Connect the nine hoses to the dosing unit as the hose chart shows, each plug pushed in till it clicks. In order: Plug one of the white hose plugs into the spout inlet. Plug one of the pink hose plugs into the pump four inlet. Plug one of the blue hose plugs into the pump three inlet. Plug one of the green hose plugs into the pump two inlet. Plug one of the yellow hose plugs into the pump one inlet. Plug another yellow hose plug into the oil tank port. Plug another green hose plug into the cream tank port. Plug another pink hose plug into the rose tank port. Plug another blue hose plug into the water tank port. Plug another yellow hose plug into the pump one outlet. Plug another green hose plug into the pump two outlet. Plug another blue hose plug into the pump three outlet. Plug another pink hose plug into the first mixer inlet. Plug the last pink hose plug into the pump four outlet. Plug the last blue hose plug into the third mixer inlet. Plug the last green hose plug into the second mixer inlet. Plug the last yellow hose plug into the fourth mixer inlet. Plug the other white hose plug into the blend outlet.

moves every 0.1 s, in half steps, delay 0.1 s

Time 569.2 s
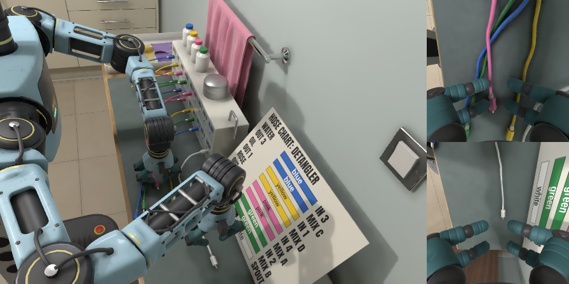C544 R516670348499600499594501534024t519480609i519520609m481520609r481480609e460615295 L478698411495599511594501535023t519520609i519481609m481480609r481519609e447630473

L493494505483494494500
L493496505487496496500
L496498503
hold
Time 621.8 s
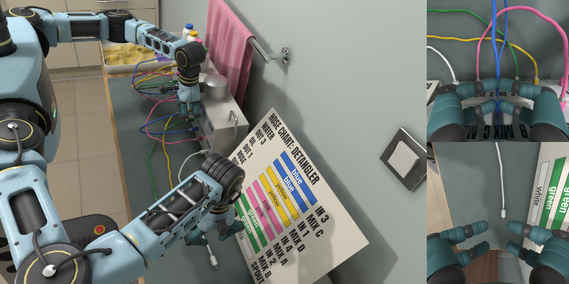C544 R516670348499600499594501534024t519480609i519520609m481520609r481480609e460616295 L496673458501600500473500596000t519506610i519493610m481489608r481510608e436624504

L505500503
hold
L501500503
hold
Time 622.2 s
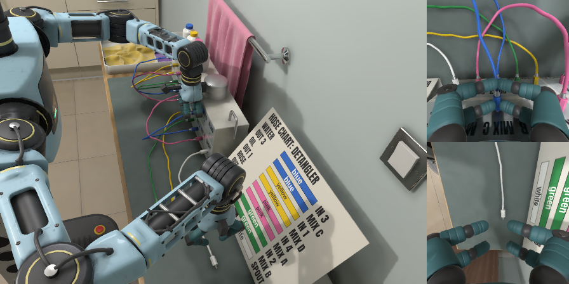C544 R516670348499600499594501534024t519480609i519520609m481520609r481480609e460616295 L498673458501600500473500596000t519505609i519494609m481489607r481510608e436623503

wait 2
L499498502
hold
L499496502
L498496504
Li500506496m500503498r500497498
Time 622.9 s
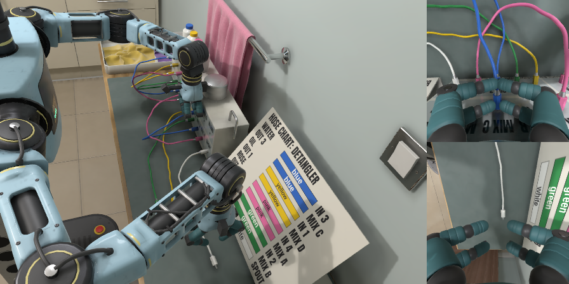C544 R516670348499600499594501534024t519480609i519520609m481520609r481480609e460616295 L498672458501600500473500596000t519505609i519494609m481489607r481510608e437623503

Li500505497m500502499r500498499
L497498501t500496497i500506496m500503498r500498498
Lr500497498
Li500507495m500504498r500496498
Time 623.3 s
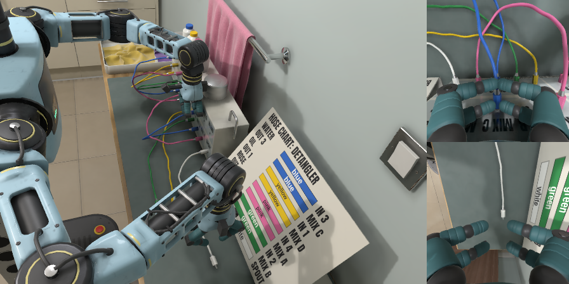C544 R516670348499600499594501534024t519480609i519520609m481520609r481480609e460616295 L498672458501600500473500596000t519505609i519494609m481489607r481509607e437623503

Lt500495497m500505498
Lt500497497i500506495m500504498r500497498
L496496500t500503499i500499498m500499500r500502500
L496496500t500510500i500491500m500494501r500507501
L494496499t500510500i500488500m500493501r500508501
L492498498t500509500
